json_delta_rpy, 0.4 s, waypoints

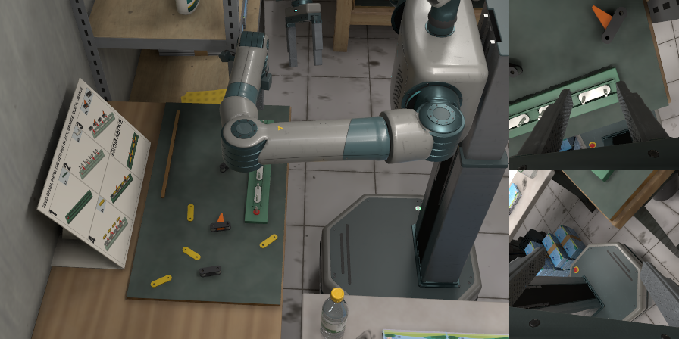R 359 -247 105, -8 68 -73, 51 -60 -61, 128. L 499 -46 88, 0 0 -100, -23 -97 0, 60. Base. Camera 399 1239 1496, 5 -61 -79, -100 -5 -3

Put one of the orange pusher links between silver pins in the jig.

{"right": {"position": {"x": 0.1, "y": -0.1, "z": 0.0}}, "left": {"position": {"x": 59.5, "y": -28.6, "z": -0.2}, "rotation": {"roll": -0.2, "pitch": -0.1, "yaw": -27.9}}, "base": {"forward": -0.1, "left": -0.1, "turn_left": 0.0}}
